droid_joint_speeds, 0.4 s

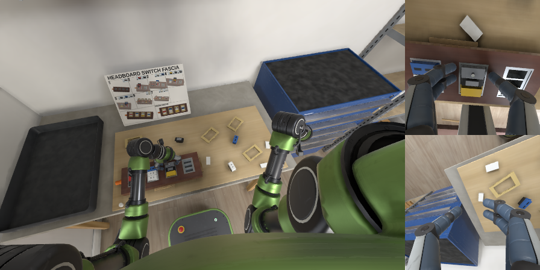R joints 29 -7 139 -44 -101 -122, 338 -463 200, 16 -19 -97, 25 96 -14, 38, tips 0 -28 145, 12 27 146, -12 27 146. L joints -13 -5 115 39 -97 112, 419 75 66, 2 1 -100, 0 -100 -1, 59, tips 0 38 146, 12 -37 147, -12 -37 147. Torso joints 663. Base. Head -14 59. Camera 98 -17 833, 50 -12 -86, -24 -97 0

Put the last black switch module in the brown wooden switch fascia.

[0.00, 0.00, 0.00, 0.00, 0.00, 0.00, 0.70, 0.000, 0.000, 0.000, 0.000, 0.000, 0.000, 0.000, 0.000, 0.000, 0.00, 0.03, 0.09, 0.01, -0.09, 0.07, 0.53, 0.000, 0.000, 0.000, 0.000, 0.000, 0.000, 0.000, 0.000, 0.000, 0.000, 0.000, 0.000, 0.000, 0.00, 0.00]
